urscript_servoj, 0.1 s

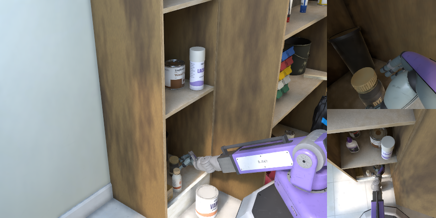R joints 49 58 67 73 13 1, 478 -518 74, 77 -28 -57, -35 -94 0, 72, tips 15 4 122, 21 91 122, 4 91 123, -13 92 120, -28 91 104. Torso joints 78. Camera 687 1023 1189, -8 -89 -45, -100 10 -2
servoj([0.8605, 1.0198, 0.067, 1.2707, 0.2206, 0.0164])
rq_move(58)
set_thumb([0.015, 0.004, 0.122])
set_index([0.021, 0.091, 0.122])
set_middle([0.004, 0.091, 0.123])
set_ring([-0.013, 0.092, 0.120])
set_little([-0.028, 0.091, 0.104])
set_torso([0.078])

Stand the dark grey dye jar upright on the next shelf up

servoj([0.8394, 1.0154, 0.087, 1.2853, 0.2391, 0.0124])
set_index([0.021, 0.091, 0.123])
